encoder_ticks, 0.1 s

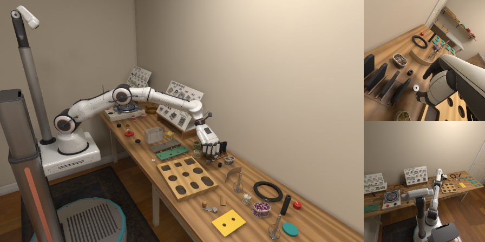R joints 30 56 50 -57 69 56, 705 -498 71, 0 0 -100, 0 -100 0, 30, tips 22 31 177, 22 102 178, 9 62 106, -14 57 94, -30 56 85. Torso joints 530. Base. Camera -34 -1216 748, 54 73 -41, 82 -57 5
2393,2686,2619,1405,2833,2689,30,22,31,177,22,102,178,9,62,106,-14,57,94,-30,56,85,530,0,0,2048

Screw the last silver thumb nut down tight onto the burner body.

2392,2691,2619,1404,2831,2693,30,22,30,177,22,102,178,9,62,106,-14,57,94,-29,55,85,530,0,0,2048
